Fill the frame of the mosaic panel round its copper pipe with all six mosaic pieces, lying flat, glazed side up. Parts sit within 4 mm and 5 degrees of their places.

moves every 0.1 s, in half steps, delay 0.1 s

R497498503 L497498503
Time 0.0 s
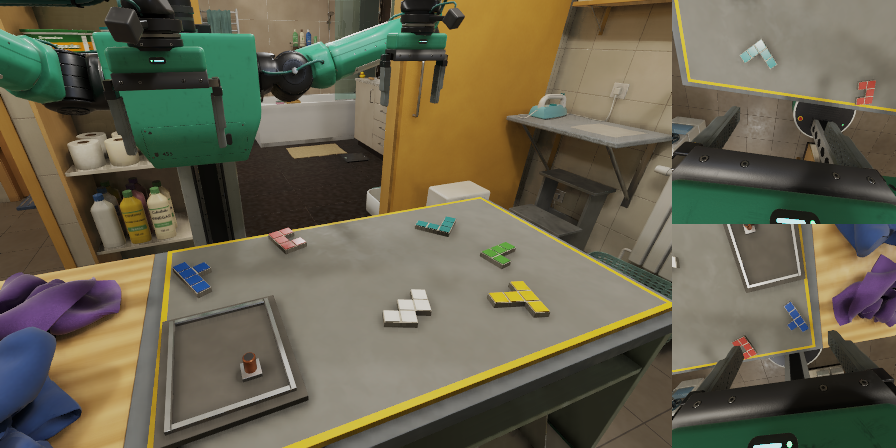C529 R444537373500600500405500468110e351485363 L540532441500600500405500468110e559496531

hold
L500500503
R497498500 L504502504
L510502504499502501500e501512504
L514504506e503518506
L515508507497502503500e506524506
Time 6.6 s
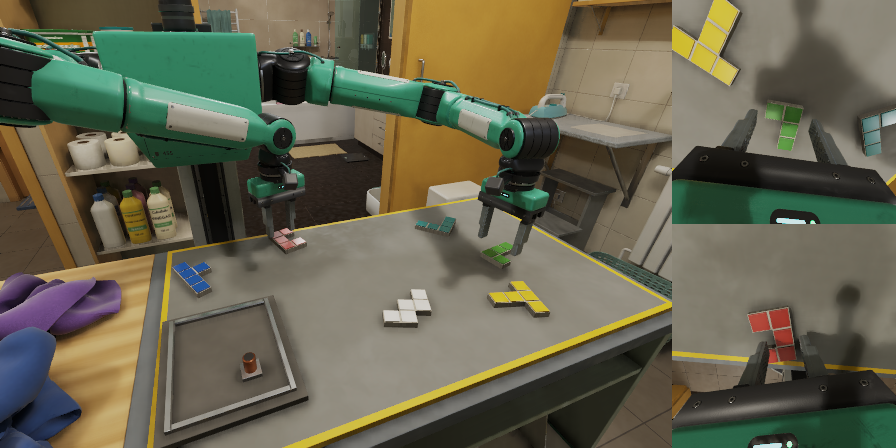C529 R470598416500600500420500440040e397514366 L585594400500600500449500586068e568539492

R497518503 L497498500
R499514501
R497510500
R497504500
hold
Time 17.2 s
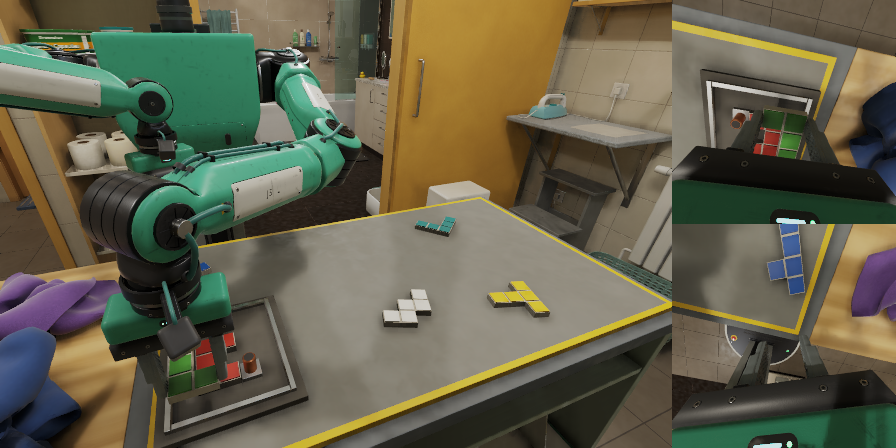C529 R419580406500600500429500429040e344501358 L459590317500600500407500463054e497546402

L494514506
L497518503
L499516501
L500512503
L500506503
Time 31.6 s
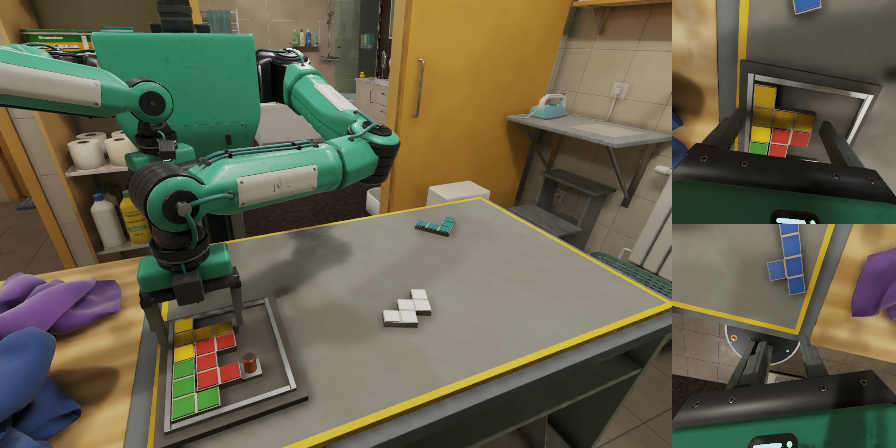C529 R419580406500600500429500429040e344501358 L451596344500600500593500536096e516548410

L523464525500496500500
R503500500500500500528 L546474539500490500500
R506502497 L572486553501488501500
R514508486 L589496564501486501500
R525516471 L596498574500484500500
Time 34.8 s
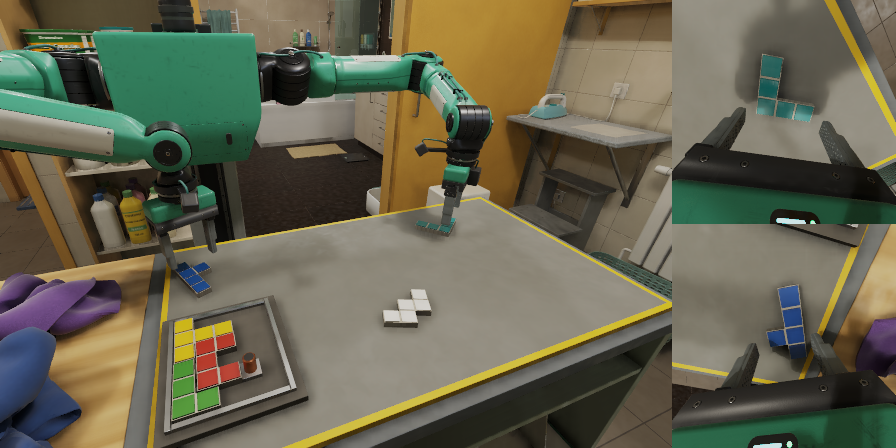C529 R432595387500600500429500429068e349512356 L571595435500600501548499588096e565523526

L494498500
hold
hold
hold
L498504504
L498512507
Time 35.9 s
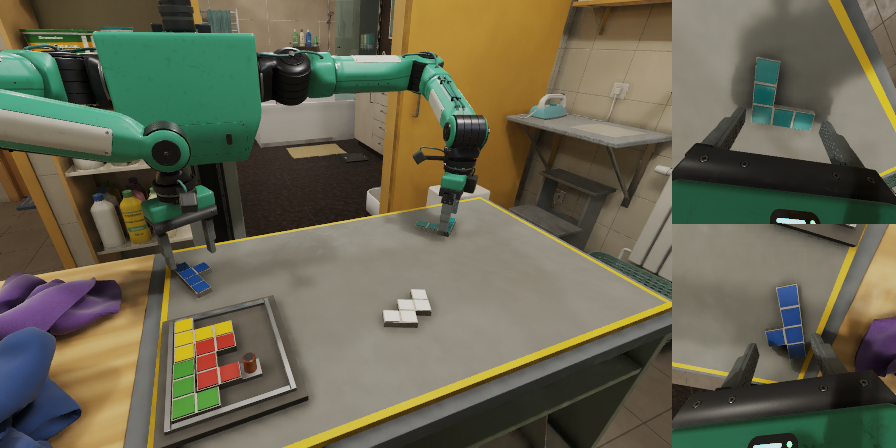C529 R432595387500600500429500429068e349512356 L570600436500600501548499588096e565523526

L499508501499500499500
L499504501
hold
hold
hold
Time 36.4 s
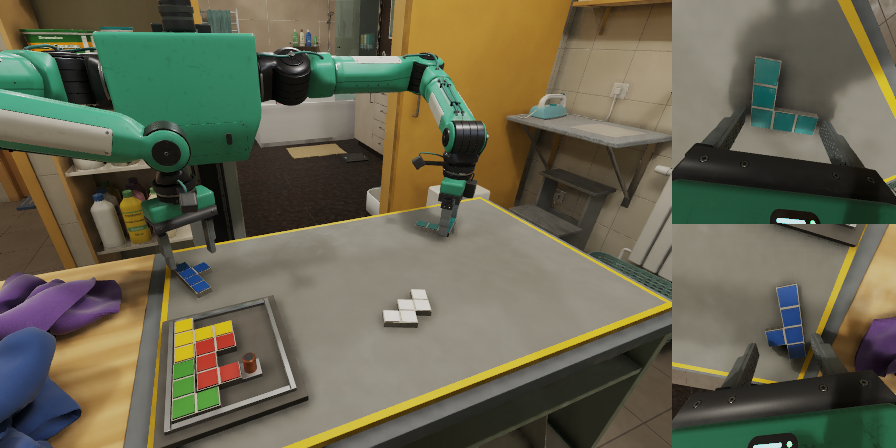C529 R432595387500600500429500429068e349512356 L570603435500600500548500588096e565524525

L497496503500500500460
L497496503500500500460
L499496501500500500460
L497498500500500500490
L497492500500500500490
L497480503500500500490
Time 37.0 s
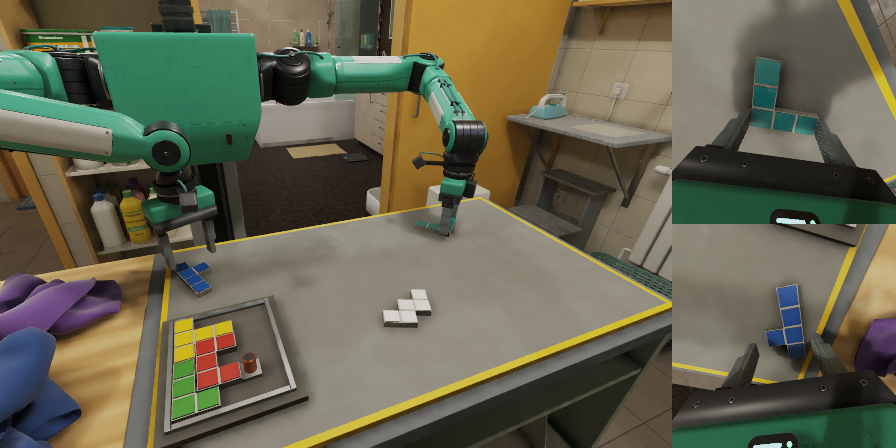C529 R432595387500600500429500429068e349512356 L570603435500600501548500588082e565524525

L496464501
L493448498
L486444488500498500500
L475448474500494500500
L459460451500488500500
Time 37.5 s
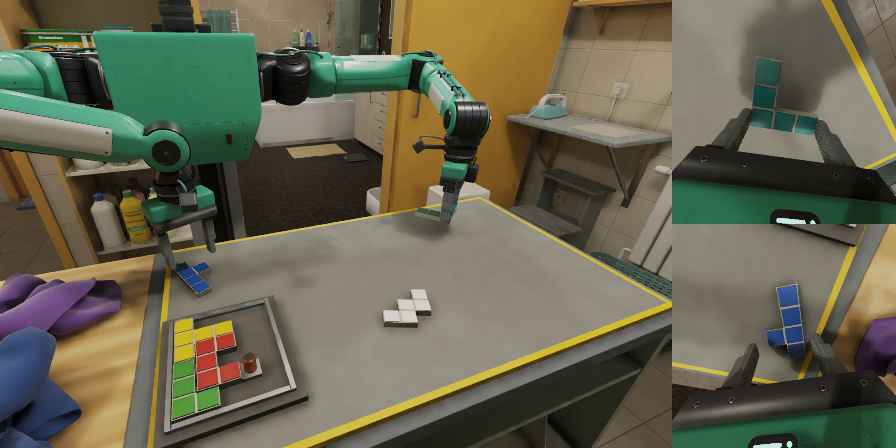C529 R432595387500600500429500429068e349512356 L568592434500600500547500588082e565523526

L441474432500482500500
L427488418500480500500e519538410
L417496408500478500500
L412496402499478499500
L407498400499478501500
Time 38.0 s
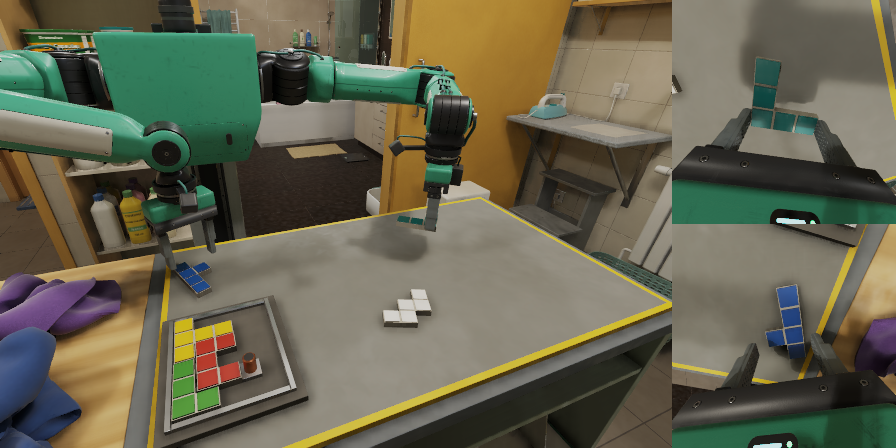C529 R432595387500600500429500429068e349512356 L548588409500600501528499596082e569534500

L407496400499478501500
L410498403500476500500e483532372
L414500405500476500500e475526375
L414498405499476499500e466524378
Re501494501 L414498408499478499500e456520382
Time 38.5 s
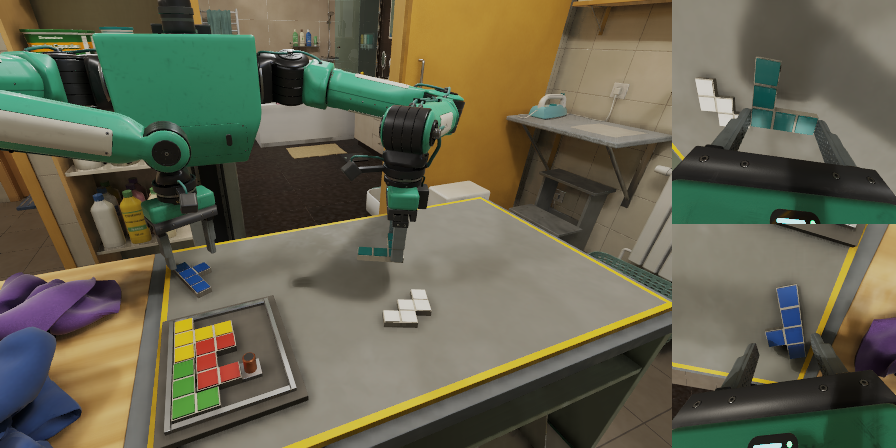C529 R432595387500600500429500429068e349512356 L527588385500600501508499600082e565541473

L413500409497478500500e449518386
L411498410499476501500e443514388
L410494412500476500500e436510392
L410494409499478499500e427506395
L410496406497478500500e420502399
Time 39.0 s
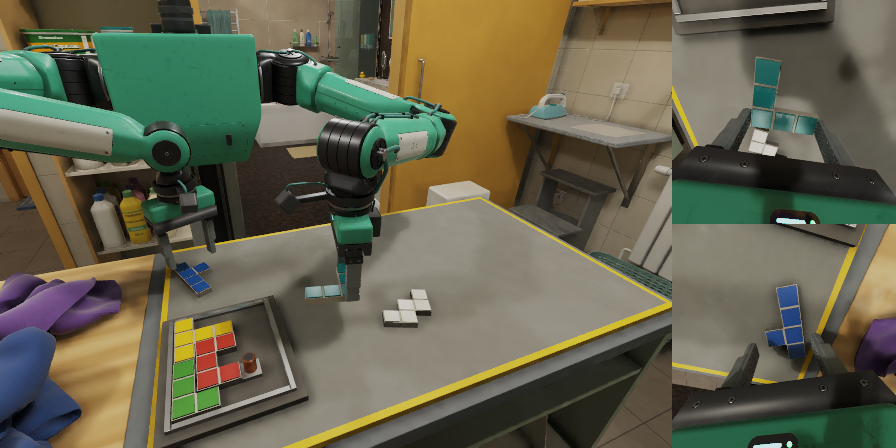C529 R432595387500600500429500429068e349511356 L503588359500600501486499599082e551546442

L414502408497478500500e416502406
L420502413497478500500e413498415
L431504428499480501500
L446508444497486500500
L464510462499492499500
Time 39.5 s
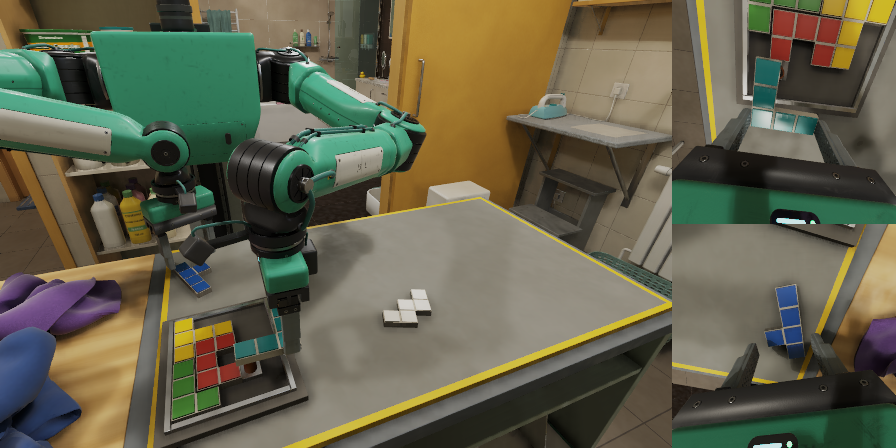C529 R432595387500600500429500429068e349511356 L482589336499600501467499594082e529545418

L482506481500496500500
L493500493499498501500
hold
L500498503
hold
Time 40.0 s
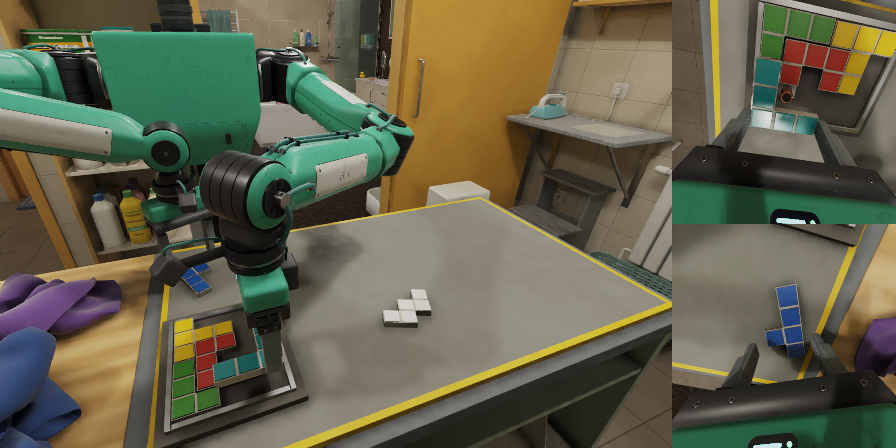C529 R432595387500600500429500429068e349511356 L478590332500600500464500593082e522545413

hold
hold
hold
L501498504
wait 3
L501502501
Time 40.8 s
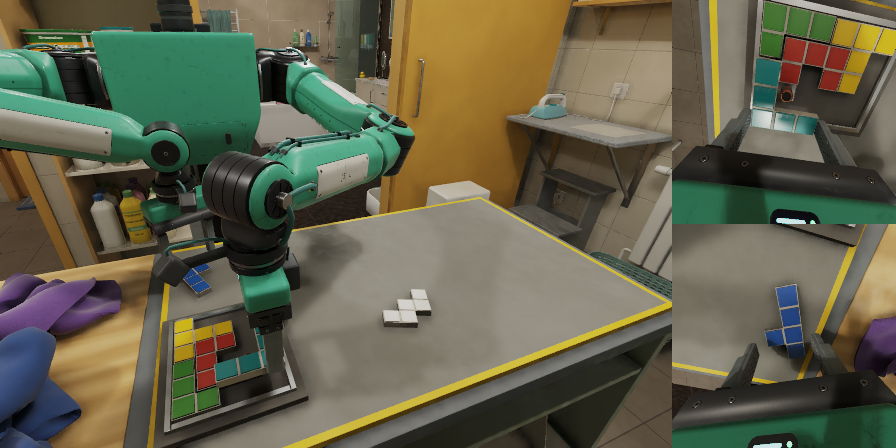C529 R432595387500600500429500429068e349511356 L478591332499600500464500593082e523546414

L501508501
L501514501500498500500
L500516500
L499514501
L497510503
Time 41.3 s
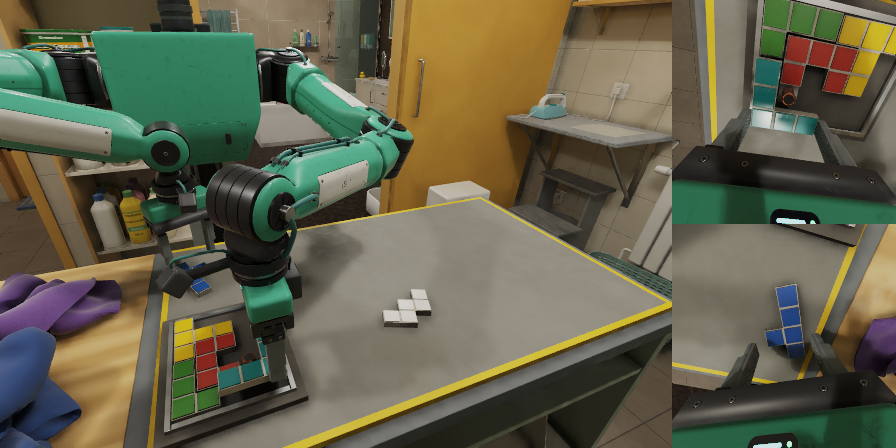C529 R432595387500600500429500429068e349511356 L478594332499600500463499593082e522547414

L498506504
hold
hold
hold
R498506504 L499498501
R498514504 L500500500499500499500
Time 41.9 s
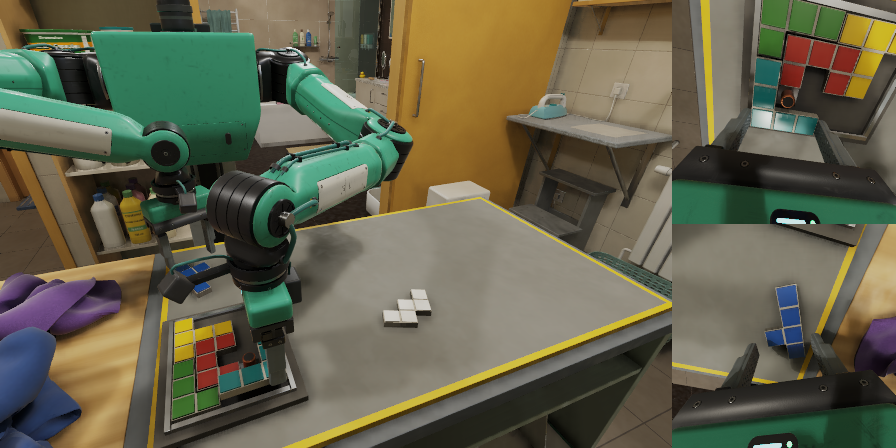C529 R432595387500600500429500429068e349511356 L478596332500600500463500593082e522548414

R497520503 L500504500
R497522503 L500508500
R499522501 L499512501
R499518501 L497512503
R499514501 L500510503
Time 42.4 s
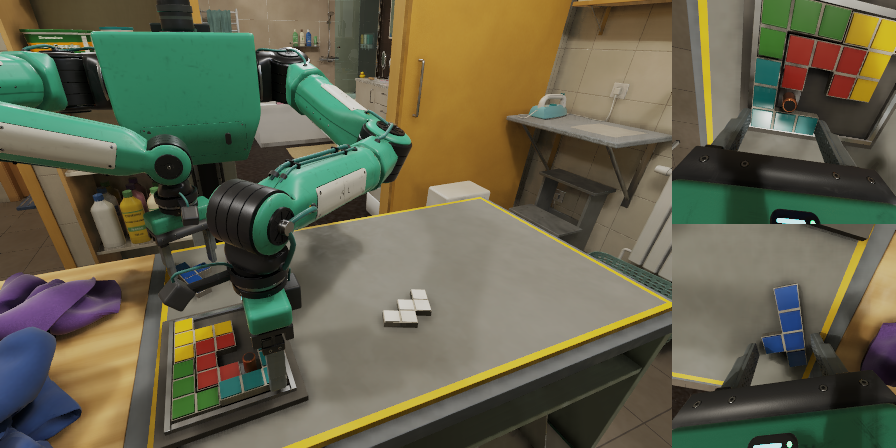C529 R431601387500600500429500429068e350514355 L478598332500600500463500593082e522549414

R499510501 L501508501
hold
R500500503
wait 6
R501498501
hold
hold
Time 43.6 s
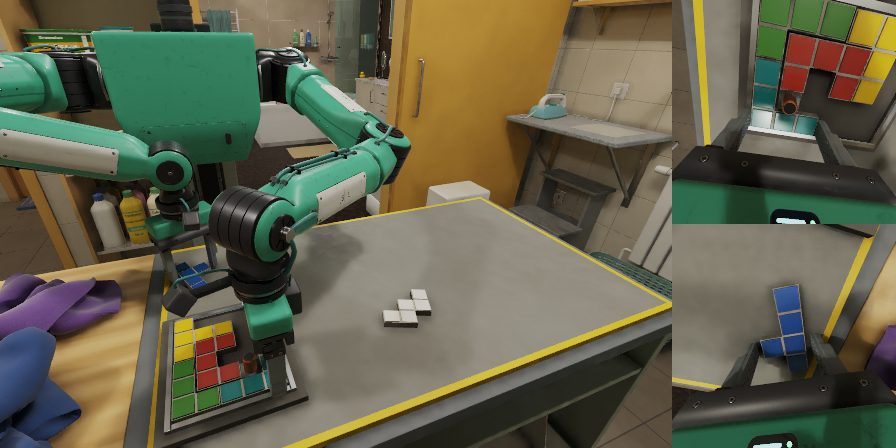C529 R431603387500600500429500429068e350516355 L478600332500600500463500593082e522550414

hold
R500500503500502500460 L501500501500500500514
R500500503500502500460
R499498501500500500460
R499498501501500499490
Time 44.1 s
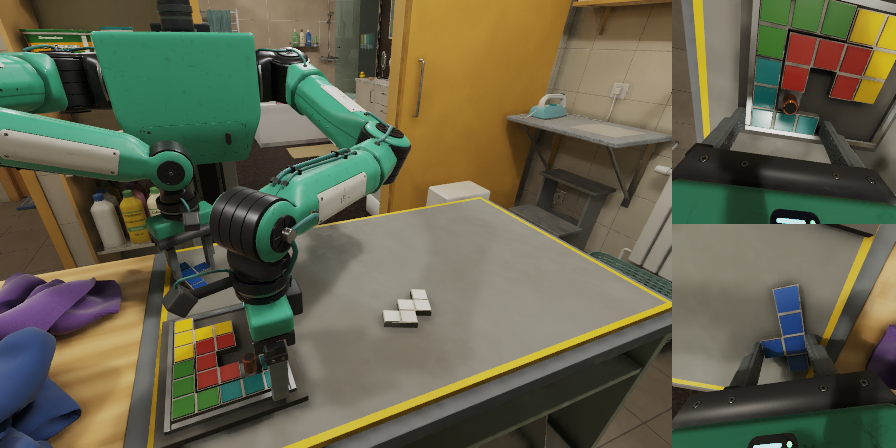C529 R431603387500600500429500430054e351516355 L479600332500600500463500593096e522550414

R499492501500500500490 L499494501
R499482501500500500490 L500486503
R501466501 L501474504
R503450500500502500500 L506464506500498500500
R507444496500510500500 L517462509500490500500
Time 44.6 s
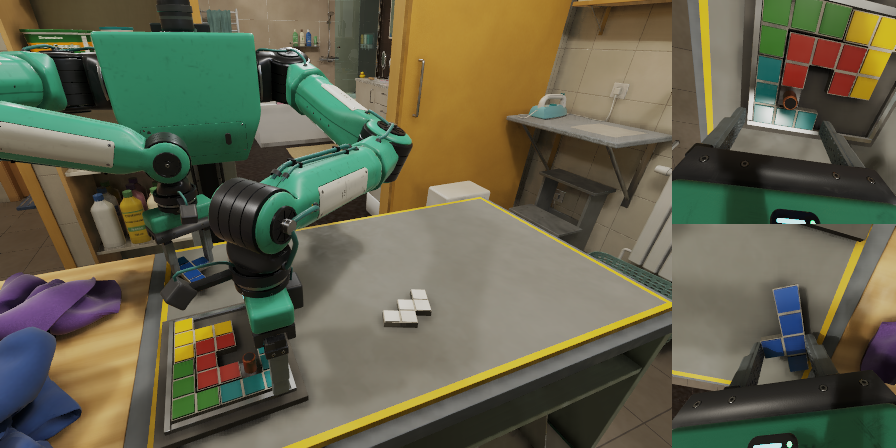C529 R432598387500600501429501430054e349514355 L479597332500600500463500593096e522549414

R512446489500522500500 L532468519500482500500
R522458479500538500500 L553478529500470500472e542492526
R530476471499552501500e520486503 L577490543500456500500e557498542
R536490463499564501500e527492502 L595498553500444500500
R539496457500572500500e528498501 L602502560500438500500
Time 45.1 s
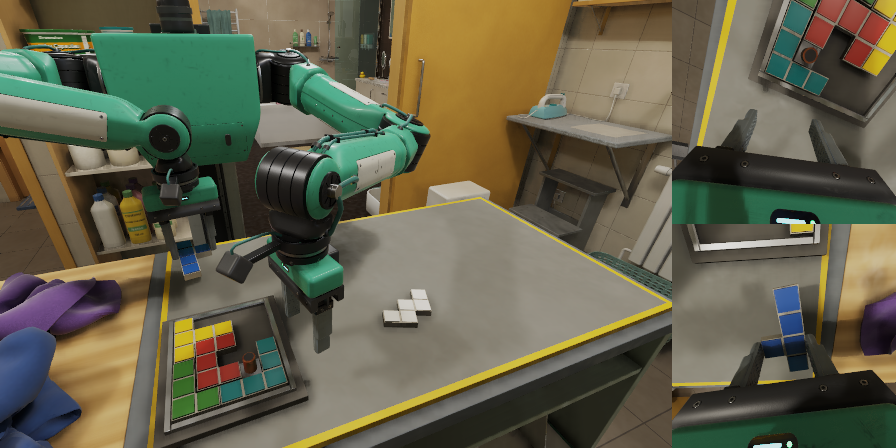C529 R437588381500600501409500458054e351508356 L493591339500600500438500579068e532547421

R541500453500576500500 L603498565500436500500
R541498450499576499500 L605494566500436500500
R541498453499576499500 L602496563500438500500
R541496456499578499500 L596504557503442500500
R539496454499576501500 L582512549503450500500
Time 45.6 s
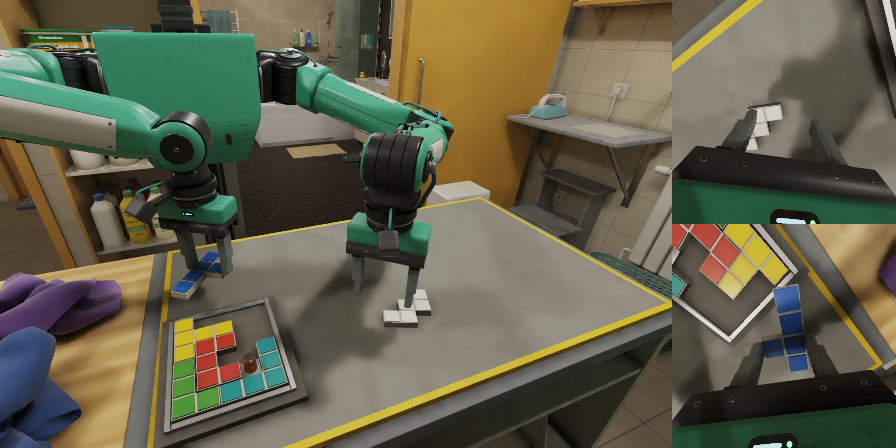C529 R449588368500600501404500529054e358508356 L522591356500600499405500530068e550549442

R539498451499576501500e541500505 L563516537500460500500
R536500454499574499500e538500505 L539514526500474500500
R533500460499570499500e535504505 L519508515500488500500
R528504468499562499500e535508505 L505504509501496499500
R522508474499548499500 L498500504501498499500
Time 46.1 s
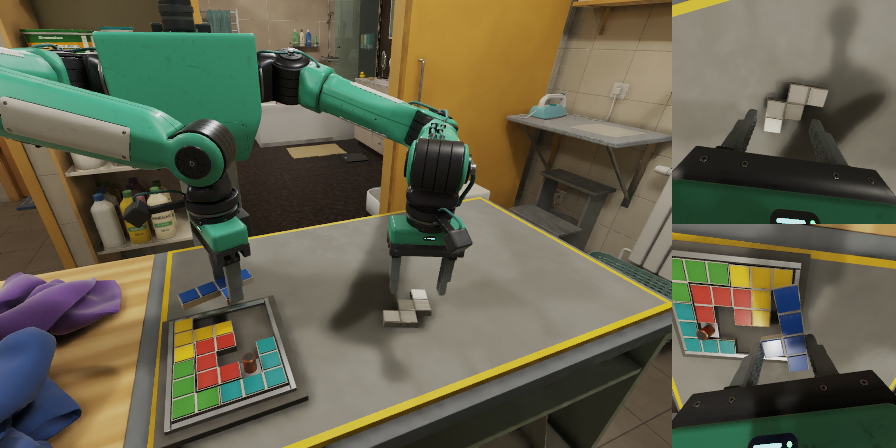C529 R460588355500600501445499584054e368508358 L535595363500600500400500503068e556550453

R516508482500530500500 L499498501
R507506490500516500500
hold
R497500500499502499500
R496498501
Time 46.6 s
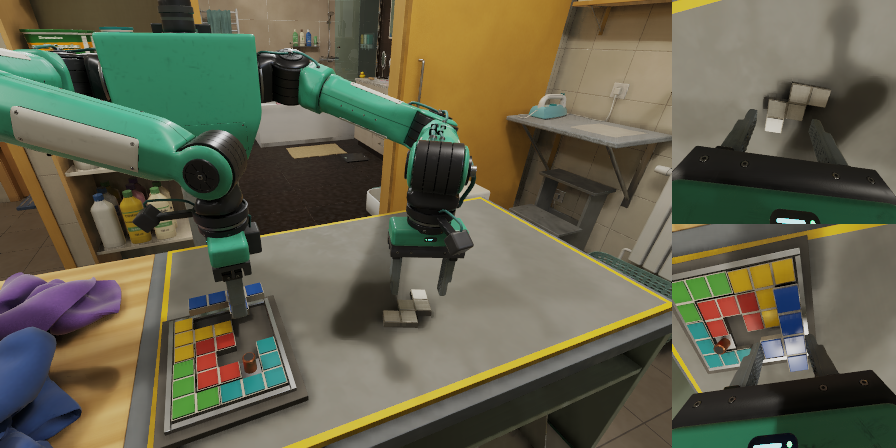C529 R463590352500600500464500593054e373510358 L535595363500600500400500503068e556551454

hold
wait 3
L496496501
hold
L496496501
hold
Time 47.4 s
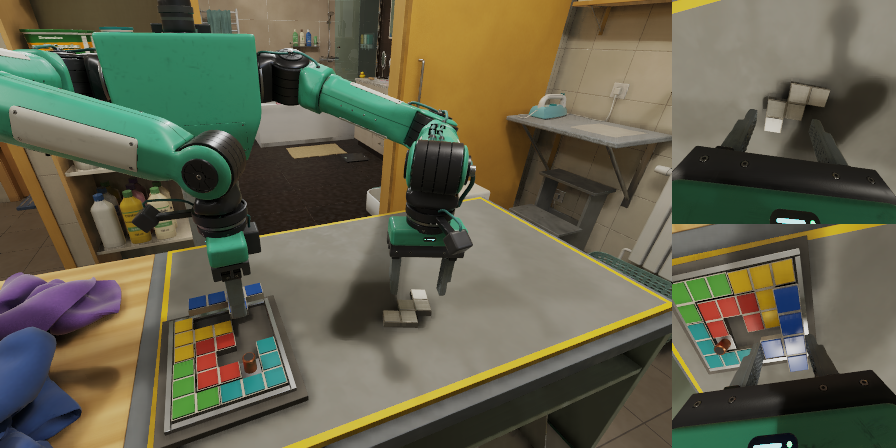C529 R463590352500600500464500593054e373510358 L535595363500600500400500503068e556551453

hold
R497502503
R497508503500498500500
R497516503
R497520503
R497518503
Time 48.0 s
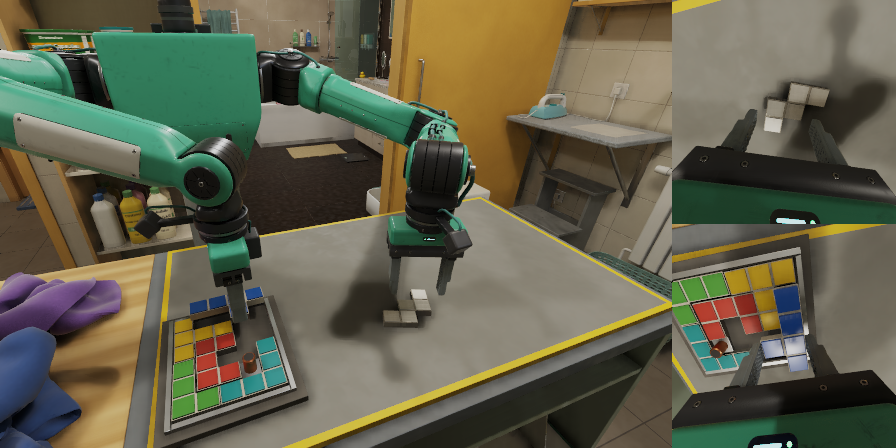C529 R463593352500600500463500593054e373511358 L535595363500600500400500503068e556551453

R497512503
R497506503
hold
hold
hold
R499500501 L497506500
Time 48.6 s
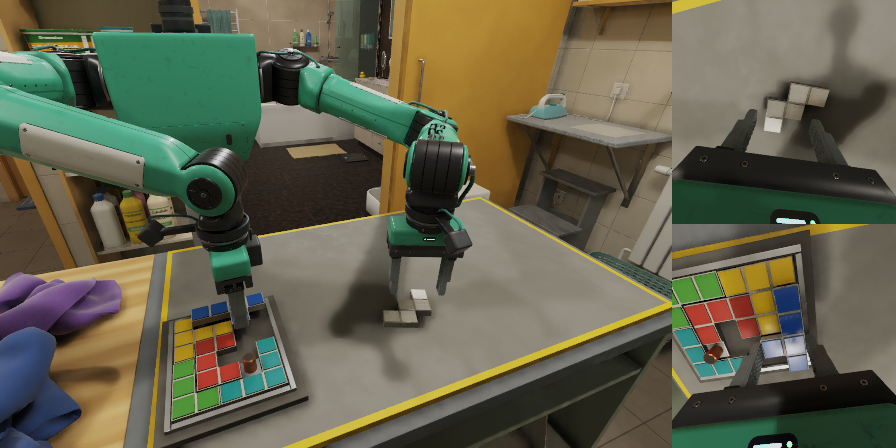C529 R463596352500600500463500593054e373513358 L535595363500600500400500503068e556551453

R497502500 L494516497
R497506500 L493524498
R496508501 L493524498
R497510503 L494520500497500500500
R497510503 L496514501
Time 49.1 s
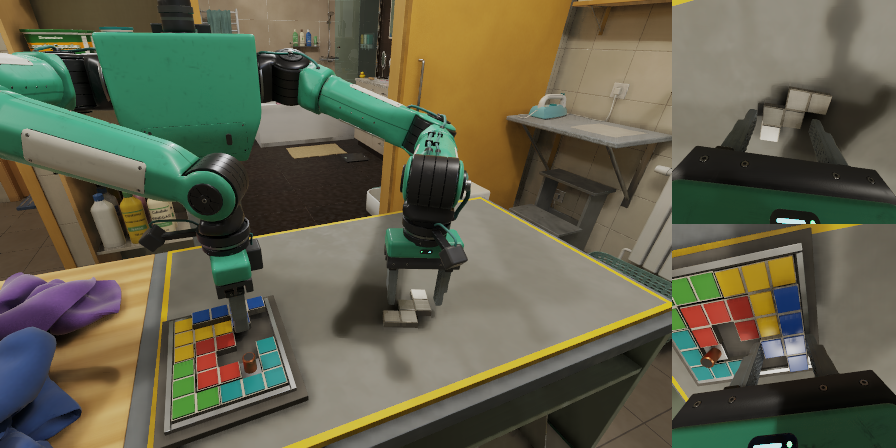C529 R463598352500600500463500593054e373514358 L534601362500600500400500503068e555553453

R499508501 L499508501
R499506501 L497506500e499496493
R499502501500502500500 Le499496493
hold
hold
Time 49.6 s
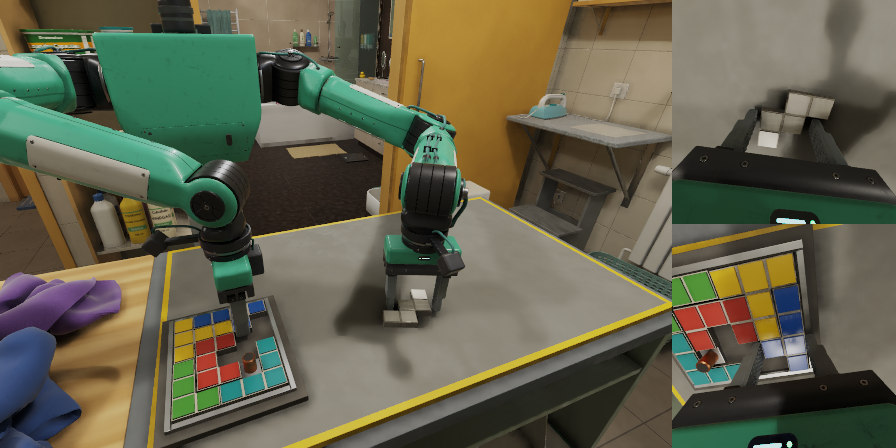C529 R463600352500600500464500593054e374515358 L534603362500600499400500503068e556553453

R496500501500500500514 L499498501500500500460
L499498501500500500460
L497498503500500500460
L496498501500500500490
R499498501 L496496501500500500490
R499486501 L497486500500500500490
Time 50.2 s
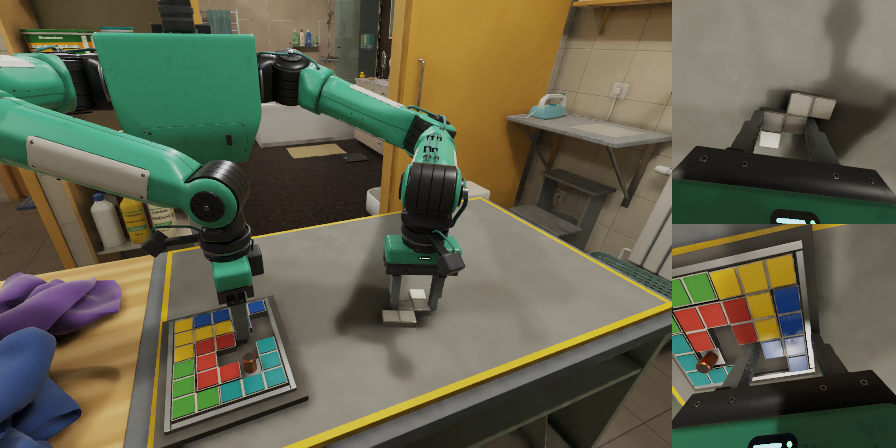C529 R463600352500600500464500593068e374515358 L534603362500600500400500503054e556553453

R499470501 L499472501
R496450504 L496454501
R494438511 L490442498
R487432527 L472440494500496500500
R475434546500500500540e479454504 L448448489500492500500
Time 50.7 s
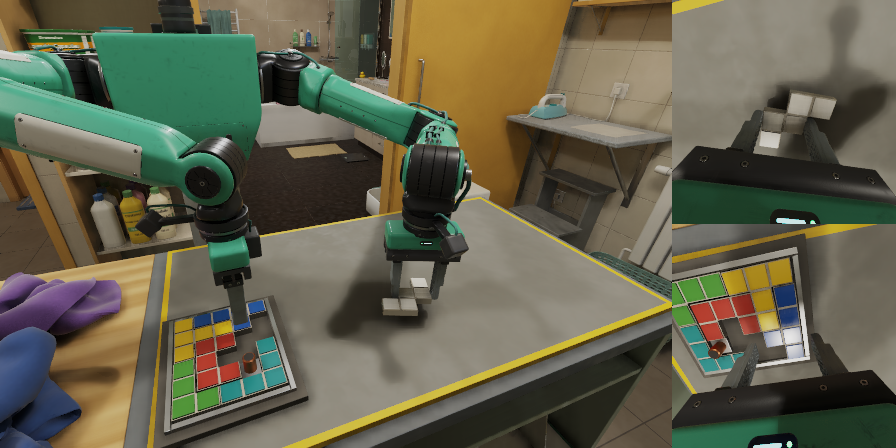C529 R462591353500600500464500593068e372510358 L533594362500600499400500503054e556550452

R463452574500500500540e473456504 L418464478501486499500
R455470598500500500527e474466502 L399482469501482499500
R452488615e477474502 L385494463500480500500
R449496623 L381500465499480501500
R448500622 L378502468499480501500
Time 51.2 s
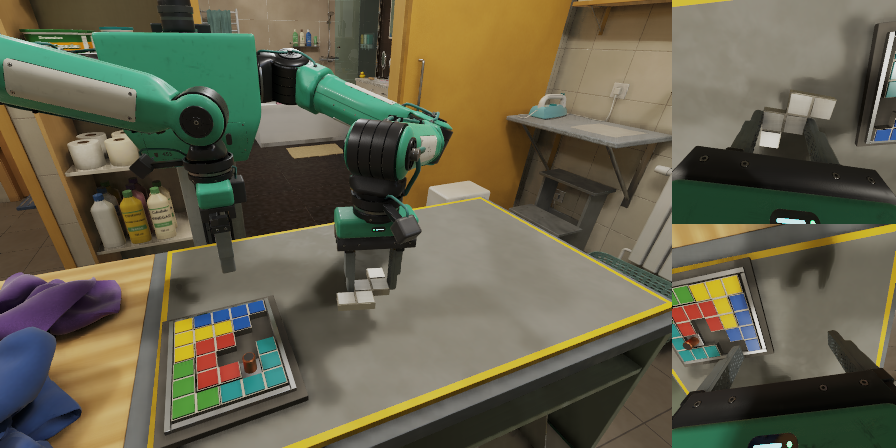C529 R453580374500600499464501593110e365499359 L511587355500600500401500489054e548550439

R449498612 L378500468500478500500e434508431
R458500590 L383500468500478500500e434500433
R470500564 L392500471500482500500e441484441
R482500539 L413504478500486500500e450484454
R491498520 L435506484499488501500e460496467
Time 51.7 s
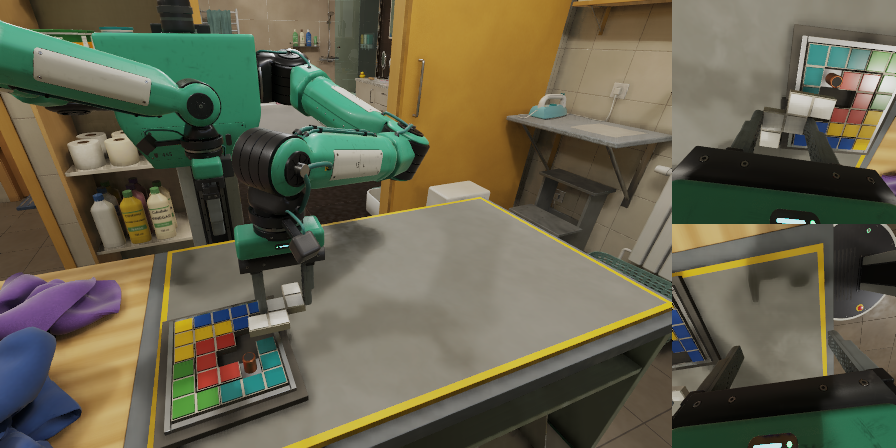C529 R442580401500600499464501593110e364494360 L479588346500600501405500470054e531551421

L462508492
L483504497499498501500
L494500500
hold
hold
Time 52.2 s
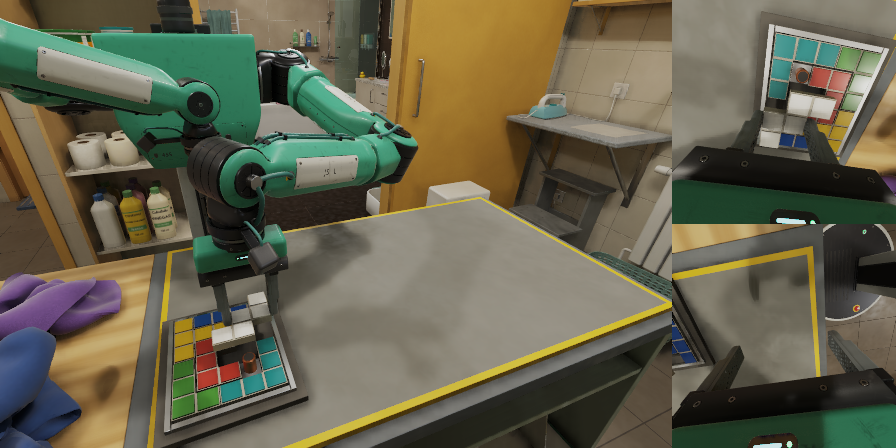C529 R441580403500600500464500593110e364494360 L470590343499600500407500464054e525551417

L499502501
L500508500499498499500
L499516501
L500520503
L500518503
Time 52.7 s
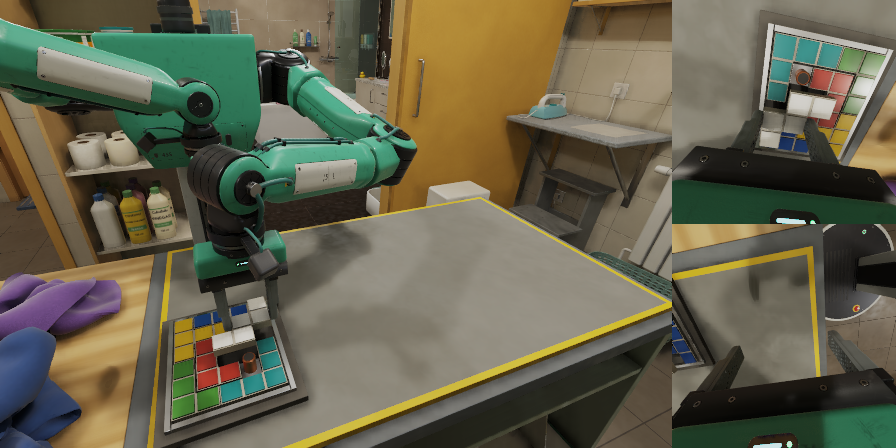C529 R441580403500600500464500593110e364494360 L470593343500600499407500464054e525552417

L501512504
L500504503
hold
hold
L499498501500498500500
L499502501
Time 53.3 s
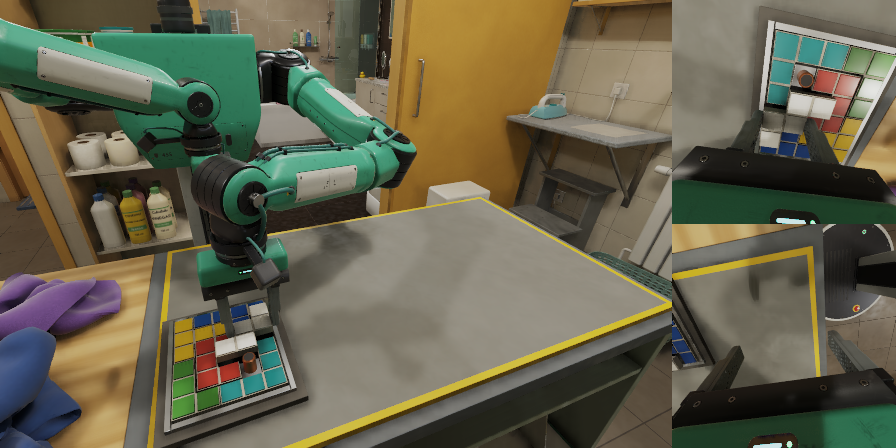C529 R441580403500600500464500593110e364494360 L470595344500600499407500464054e525553418

L499508501
L498510504
L498510504
L499506501
L500502500
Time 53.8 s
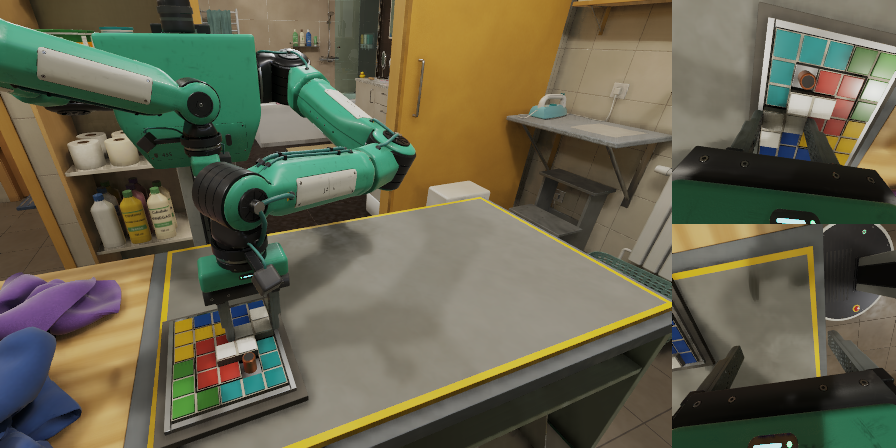C529 R441580403500600500464500593110e364494360 L470598344500600500407500463054e525555418

hold
hold
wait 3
L500498503
hold
hold
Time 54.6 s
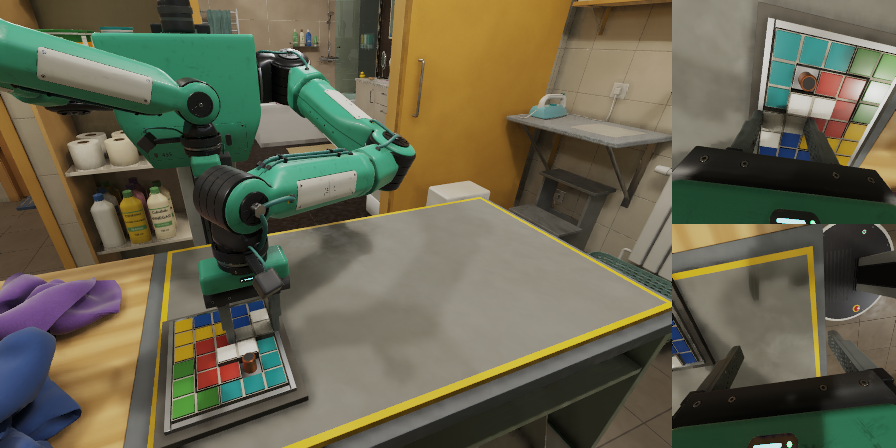C529 R441580403500600500464500593110e364494360 L470598344500600500407500463054e525555418

hold
L499498501500500500514
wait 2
L500498503
L500490503
L501478501
